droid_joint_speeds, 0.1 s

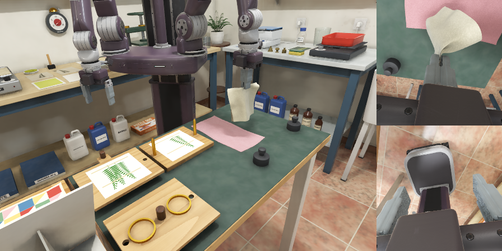R joints -14 9 40 115 0 16 14, 328 -121 160, 0 0 -100, 0 -100 0, 94. L joints 63 29 -10 146 -1 15 -95, 180 427 198, 0 0 -100, -54 -84 0, 3. Torso joints 775. Base. Camera 1038 473 490, -83 -28 -48, -29 96 -5

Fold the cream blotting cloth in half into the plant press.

[0.00, 0.00, 0.00, 0.00, 0.00, 0.00, 0.00, 0.00, -0.38, 0.02, 0.00, -0.10, -0.01, 0.09, 0.39, 0.95, 0.000, 0.000, 0.000, 0.00]
